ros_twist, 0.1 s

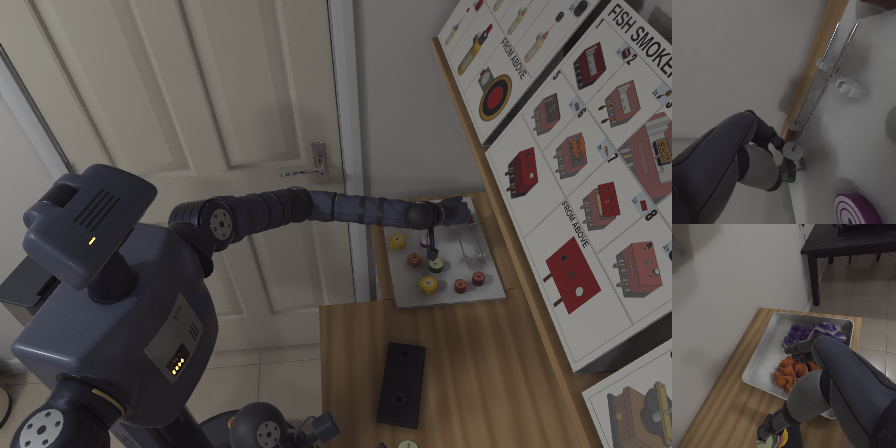R 540 -147 1177, 57 51 -64, 44 -85 -28, 96, tips 15 -12 123, 21 106 124, 4 106 125, -13 107 122, -28 104 102. L 539 681 902, -13 63 -76, -93 -34 -12, 2, tips 15 -35 124, 16 -60 126, 7 -44 67, -9 -40 59, -21 -40 53. Base. Camera 594 -372 1967, -25 65 -72, 96 28 -8

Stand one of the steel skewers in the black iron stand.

right_twist: {linear: {x: 0.000, y: 0.000, z: 0.000}, angular: {x: 0.00, y: 0.00, z: 0.00}}
right_gripper: {position: 0.096}
right_thumb: {thumb_x: 0.000, thumb_y: 0.000, thumb_z: 0.000}
right_index: {index_x: 0.000, index_y: 0.000, index_z: 0.000}
right_middle: {middle_x: 0.000, middle_y: 0.000, middle_z: 0.000}
right_ring: {ring_x: 0.000, ring_y: 0.000, ring_z: 0.000}
right_little: {little_x: 0.000, little_y: 0.000, little_z: 0.000}
left_twist: {linear: {x: 0.006, y: -0.160, z: 0.085}, angular: {x: -0.30, y: -0.09, z: 0.04}}
left_gripper: {position: 0.000}
left_thumb: {thumb_x: 0.000, thumb_y: 0.000, thumb_z: 0.000}
left_index: {index_x: 0.000, index_y: 0.000, index_z: 0.000}
left_middle: {middle_x: 0.000, middle_y: -0.001, middle_z: -0.016}
left_ring: {ring_x: 0.000, ring_y: 0.000, ring_z: 0.000}
left_little: {little_x: -0.002, little_y: -0.006, little_z: -0.011}
cmd_vel: {linear: {x: 0.000, y: 0.000}, angular: {z: 0.00}}
